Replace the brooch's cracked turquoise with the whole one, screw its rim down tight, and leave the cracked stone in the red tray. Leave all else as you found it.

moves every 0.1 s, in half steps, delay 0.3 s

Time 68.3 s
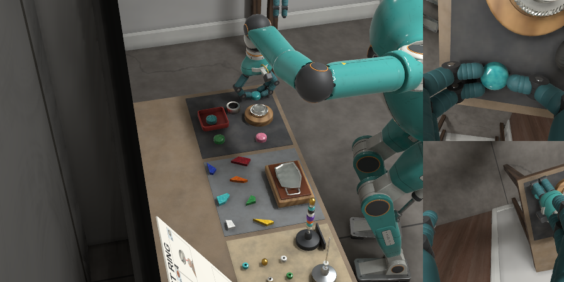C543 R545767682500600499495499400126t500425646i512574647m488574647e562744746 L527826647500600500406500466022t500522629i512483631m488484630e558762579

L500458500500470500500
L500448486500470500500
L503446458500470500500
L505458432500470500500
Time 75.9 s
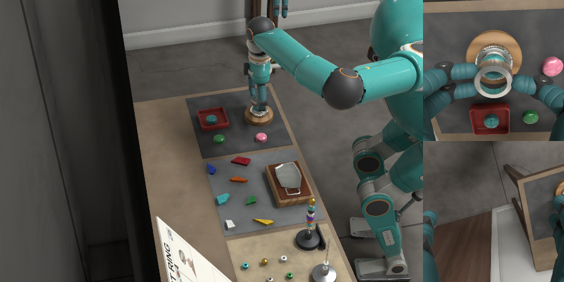C543 R545767682500600499495499400126t500425646i512574647m488574647e562744746 L528814624500600500513500401032t500526629i512477630m488476630e571755563

hold
hold
L500502500
L500504500
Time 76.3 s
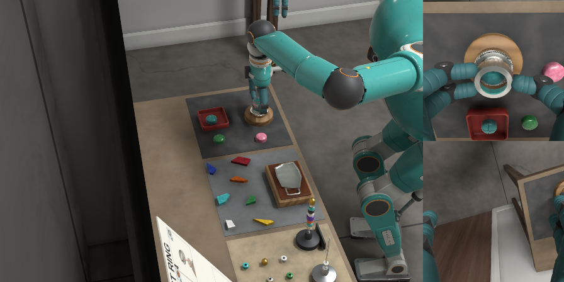C543 R545766682500600499495499400126t500425646i512574647m488574647e562744746 L529815624500600500515500401032t500526629i512477630m488476630e571755563

L502510501
L502514501
L500512500
L500508500
L500504500
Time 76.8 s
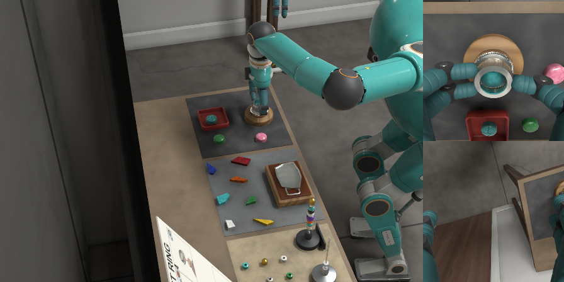C543 R545767682500600499495499400126t500425646i512574647m488574647e562744746 L529817624500600500514500401032t500526629i512477630m488476630e571755563

hold
hold
L500500500500516500500
L500500500500536500500
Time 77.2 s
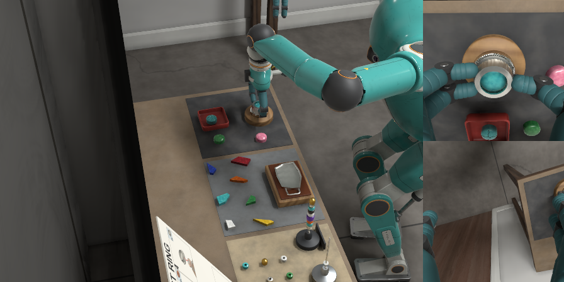C543 R544767682500600499495499400126t500425646i512574647m488574647e562744746 L529818624500600500514500401032t500526629i512477630m488477630e571756563

L500500500500564500500
L500500500500590500500
L500500500500604500500
L500500500500606500500e497504500
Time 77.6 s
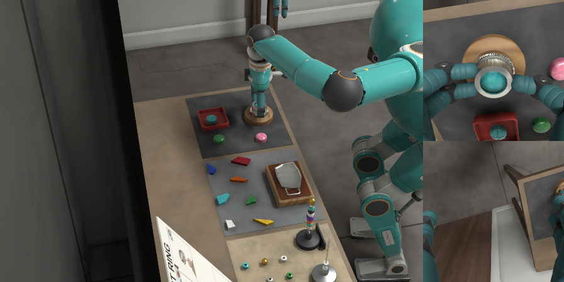C543 R545767682500600499495499400126t500425646i512574647m488574647e562744746 L529818624500600501496501400032t500526629i512477630m488477630e571756563

L500500500500606500500
L500500500500606500500
L500500500502606501500e500502500
L500500500502606501500
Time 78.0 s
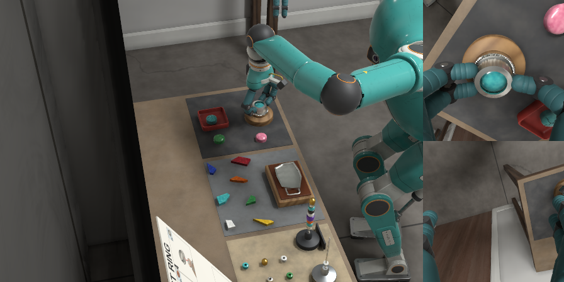C543 R545766682500600499495499400126t500425646i512574647m488574647e562744746 L529818624500600500428500430032t500526629i512477630m488477630e570758563

L500500500500606500500
L500500500500606500500
L500500500500606500500
L502500501503606500500e500502500
